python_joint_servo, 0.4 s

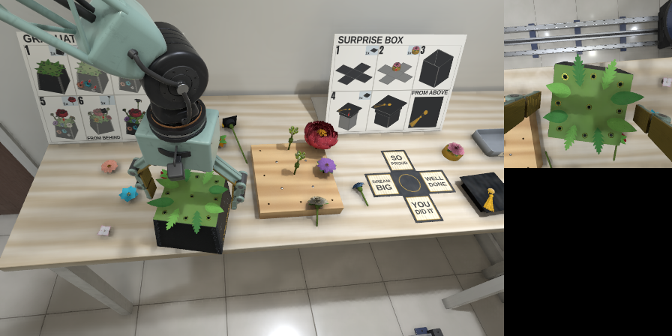R joints 22 59 79 0 42 -55, 892 -340 106, 0 0 -100, -54 84 0, 176. Torso joints 244. Base. Camera 693 -628 671, 50 34 -80, 63 -78 6
arm.servo_j([0.376, 1.034, 1.380, 0.002, 0.731, -0.952])
arm.gripper.move(0.176)
torso.move(0.244)
base.move(0.000, 0.000, 0.000)

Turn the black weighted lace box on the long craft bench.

arm.servo_j([0.376, 1.032, 1.385, -0.001, 0.724, -0.949])
arm.gripper.move(0.136)
